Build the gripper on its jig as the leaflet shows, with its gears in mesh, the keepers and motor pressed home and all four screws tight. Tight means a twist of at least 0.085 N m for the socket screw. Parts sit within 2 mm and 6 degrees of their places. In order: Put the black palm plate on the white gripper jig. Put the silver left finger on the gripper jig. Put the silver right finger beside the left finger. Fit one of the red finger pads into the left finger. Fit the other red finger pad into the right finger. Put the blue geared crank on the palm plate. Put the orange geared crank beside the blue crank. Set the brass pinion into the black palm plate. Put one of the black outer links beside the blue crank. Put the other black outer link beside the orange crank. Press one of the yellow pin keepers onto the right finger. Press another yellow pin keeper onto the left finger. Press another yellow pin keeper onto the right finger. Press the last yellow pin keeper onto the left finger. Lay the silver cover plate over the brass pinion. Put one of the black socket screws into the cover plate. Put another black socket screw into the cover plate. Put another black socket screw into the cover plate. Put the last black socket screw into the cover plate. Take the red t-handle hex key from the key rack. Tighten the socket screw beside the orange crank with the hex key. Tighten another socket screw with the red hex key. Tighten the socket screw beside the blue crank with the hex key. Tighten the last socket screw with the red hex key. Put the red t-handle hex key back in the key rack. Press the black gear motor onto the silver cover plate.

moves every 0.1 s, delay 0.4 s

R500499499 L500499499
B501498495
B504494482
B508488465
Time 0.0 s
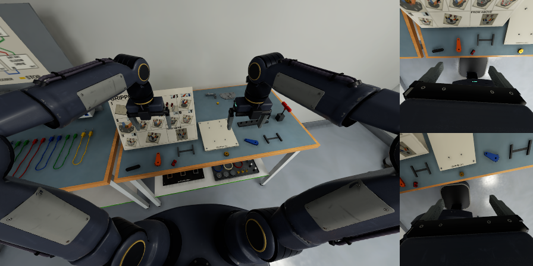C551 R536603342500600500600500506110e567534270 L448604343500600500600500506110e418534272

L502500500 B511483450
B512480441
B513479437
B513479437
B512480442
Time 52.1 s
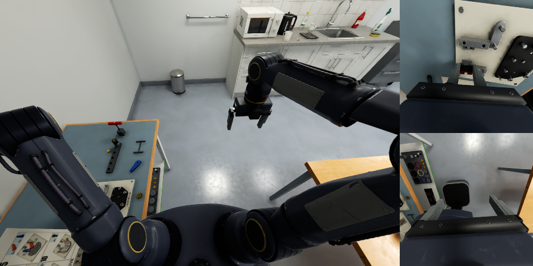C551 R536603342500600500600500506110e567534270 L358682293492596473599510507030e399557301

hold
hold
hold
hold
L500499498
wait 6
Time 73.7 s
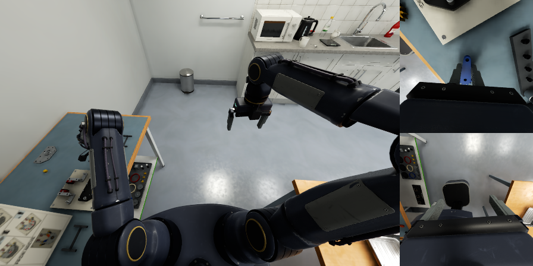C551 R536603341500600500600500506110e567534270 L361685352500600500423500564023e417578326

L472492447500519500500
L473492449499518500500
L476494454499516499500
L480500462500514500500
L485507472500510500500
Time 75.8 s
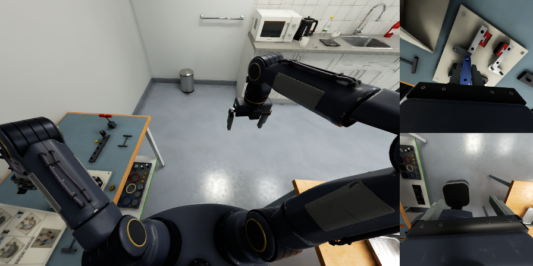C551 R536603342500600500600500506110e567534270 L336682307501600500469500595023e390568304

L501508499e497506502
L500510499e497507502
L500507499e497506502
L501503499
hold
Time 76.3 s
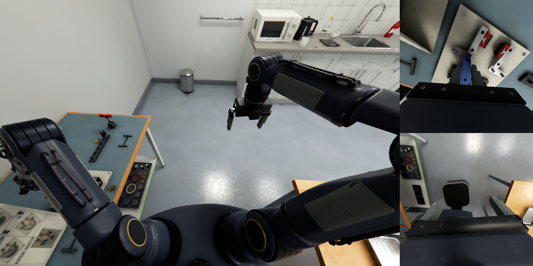C551 R536603342500600500600500506110e567534270 L336685307501600500469500595023e389570306

hold
L501500499500500500510
hold
hold
hold
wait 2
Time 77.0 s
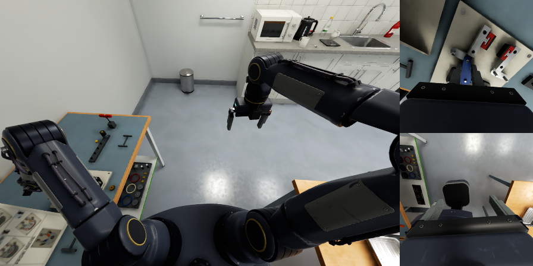C551 R536603342500600500600500506110e567534270 L336688307501600500469500595023e389572306

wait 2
L501489498
L503480494501501501506
L508480478501503501500
L514487460500505500500
L519493447500507500500
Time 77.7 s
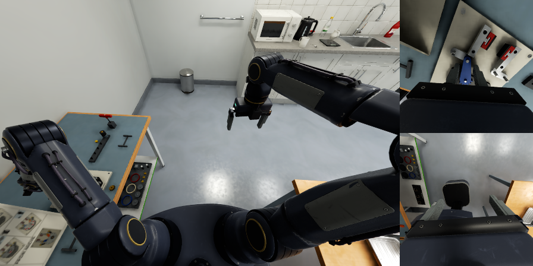C551 R536603342500600500600500506110e567534270 L336687307501600500469500595033e389571306

L521498442500508500500
L520500441499508500500
L520500440499508500500
L519501439500508500500
L517502438500509500500e489495465
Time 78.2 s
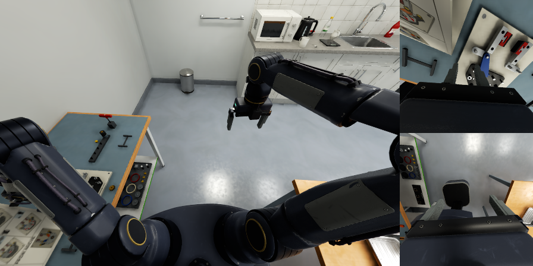C551 R536603342500600500600500506110e567534270 L342680289500600501477499597039e389559292

L514503439500509500500e488499467
L512504439499509500500e487501465
L510504442499509500500e487504465
L508504446500508500500e488506468
L507505454500507500500
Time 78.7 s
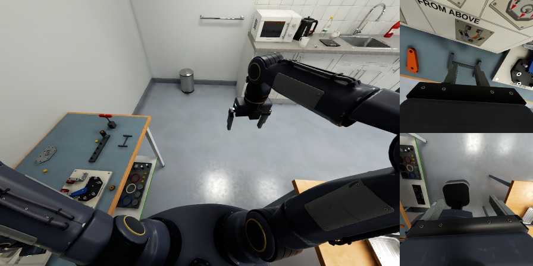C551 R536603342500600500600500506110e567534271 L351681256500600500493500600039e382554273

L506506465500505500500
L504508477500503500500
L502509488500502500500
L501506496
hold
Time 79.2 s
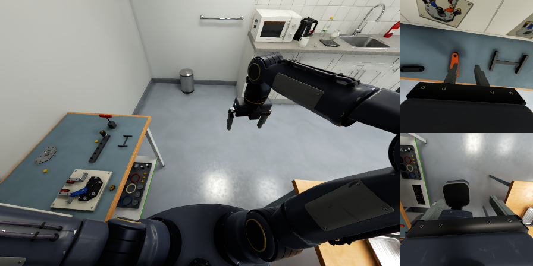C551 R536603342500600500600500506110e567534271 L354684230500600500507500600039e377556259

hold
hold
L501499499
hold
hold
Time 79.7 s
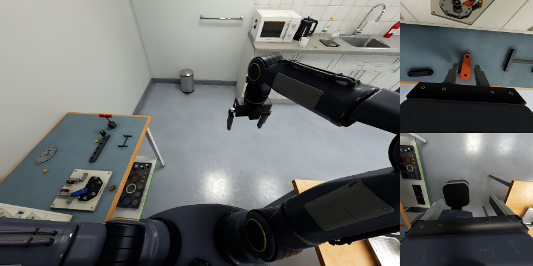C551 R536603342500600500600500506110e567534271 L355688224500600500510500599039e374560254

hold
L500505499
L500511499
L501512499
L501509500
L501504500
L501501500
hold
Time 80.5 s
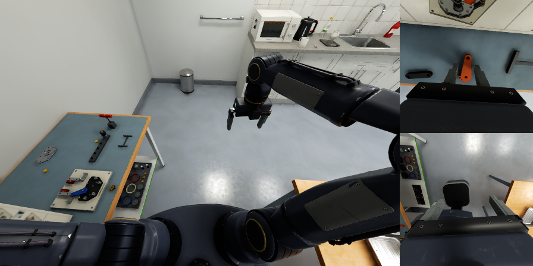C551 R536603342500600500600500506110e567534271 L355691223500600500510500599039e372562253

L501499500500500500461
hold
hold
hold
hold
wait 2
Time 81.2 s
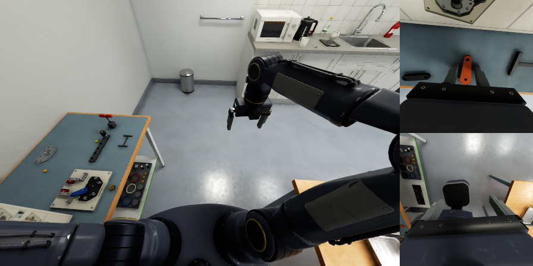C551 R536603342500600500600500506110e567534271 L355692224500600500510500599039e371563253

hold
L500489502
L499479508500501500500
L496475525500503500500
L492477542500505500500
L490484553500506500500
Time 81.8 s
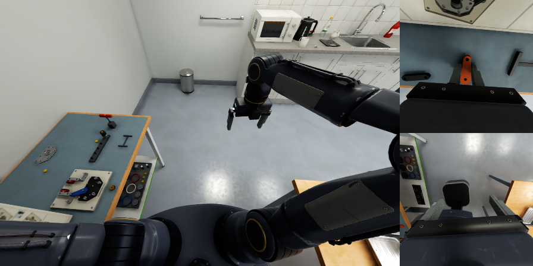C551 R536603342500600500600500506110e567534271 L355691224500600500510500599023e372562254

L488491559500507500500
L488495561500507500500
L488495561500507500500
L488495562500508500500
L488495562500508500500
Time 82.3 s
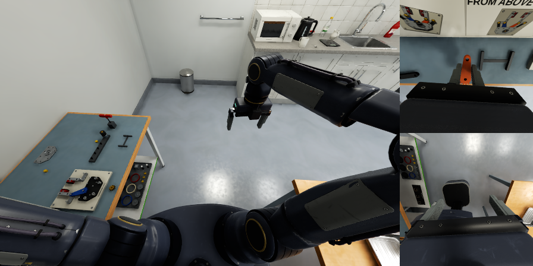C551 R536603342500600500600500506110e567534271 L351681247500600500519500598023e381553267

L488495560501507500500e510506532
L488495560501507500500
L489495560501507500500
L489495560501508501500
L489495557500507501500
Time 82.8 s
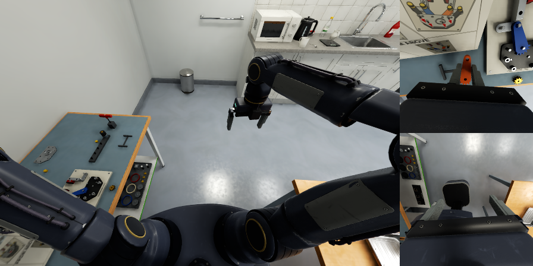C551 R536603342500600500600500506110e567534271 L344679281500600500533500594023e388555285

L489496554500507500500
L491502542501505500500
L494509532501504500500
L497512518
L499511506
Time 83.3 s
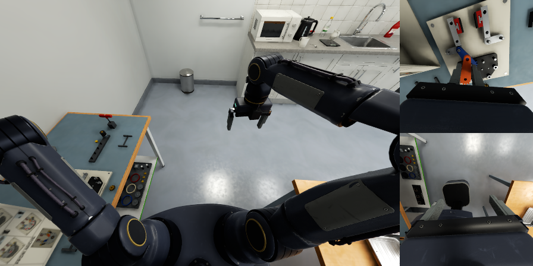C551 R536603342500600500600500506110e567534270 L339677313500600499545501589023e391562299

L500506500
hold
hold
L501499499
hold
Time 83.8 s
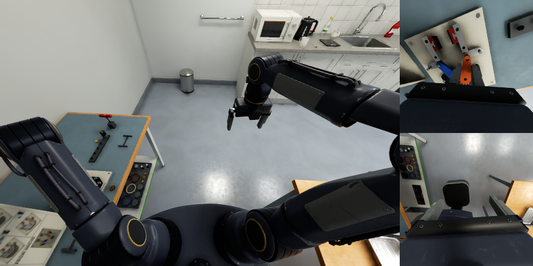C551 R536603342500600500600500506110e567534270 L337682322500600500548500587023e390568304

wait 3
L501501499
L501503499
L501504499
L500504500
L500505500
L501507499
L501507499
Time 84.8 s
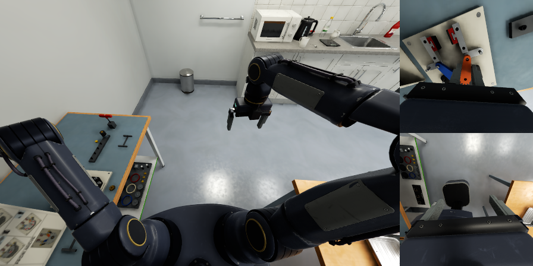C551 R536603342500600500600500506110e567534270 L337683322500600500548500587023e390569304

L501506499
L500503499
hold
hold
L501500499500500500510
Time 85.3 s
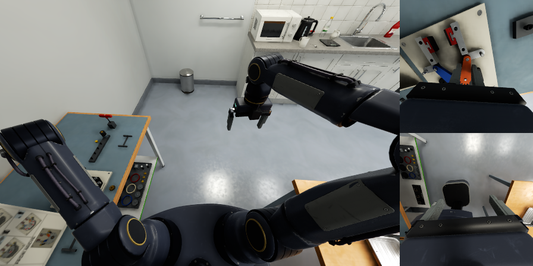C551 R536603342500600500600500506110e567534270 L337687322500600500549500587023e388571305

hold
hold
hold
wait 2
L501489499
L505481499500499500509
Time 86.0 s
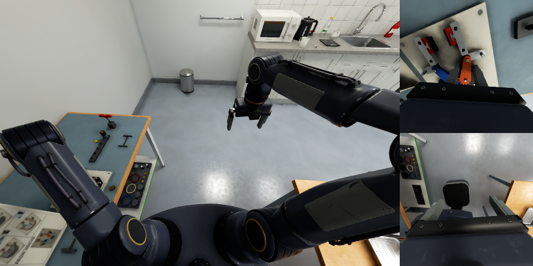C551 R536603342500600500600500506110e567534270 L337688322500600500549500587033e388572305

L520479496500494501500e519479499
L538485493500489500500e526475500
L550491491500486500500e529474499
L556496489500484500500e529476499
L554500489500484500500
L549503490500485500500
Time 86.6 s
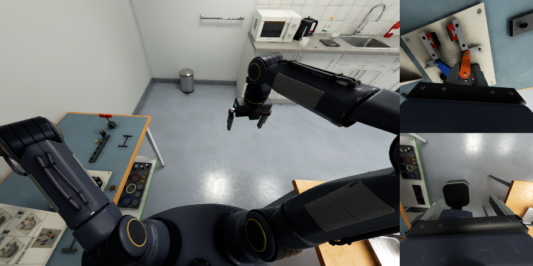C551 R536603342500600500600500506110e567534270 L343681321500600500543500590042e395563304

L538509492499488500500
L527514494500492499500
L515514497500496499500
L507512498500498500500
L503507499
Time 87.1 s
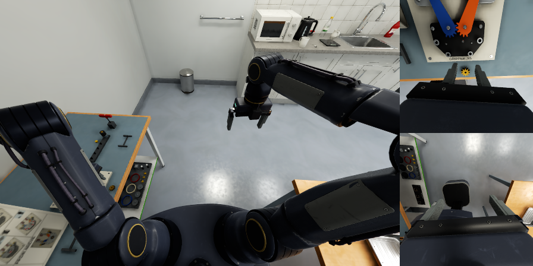C551 R536603342500600500600500506110e567534270 L370681315499600500516500599042e408554304

hold
hold
hold
L500499499
hold
